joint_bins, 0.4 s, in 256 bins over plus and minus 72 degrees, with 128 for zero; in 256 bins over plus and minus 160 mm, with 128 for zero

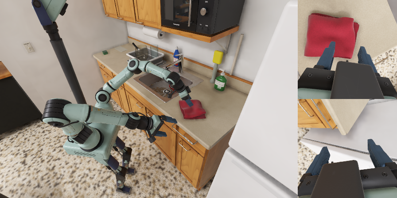R joints 25 8 36 122 -127 3 8, 477 -110 1070, 75 34 -57, 52 24 82, 94. L joints 16 43 46 73 108 -61 -133, 604 169 1026, 50 7 -86, 14 -99 0, 57. Torso joints 337. Camera 510 -637 1706, -18 76 -63, 98 15 -10

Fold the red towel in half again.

128 128 128 128 128 128 128 255 121 146 123 103 121 134 120 152 128
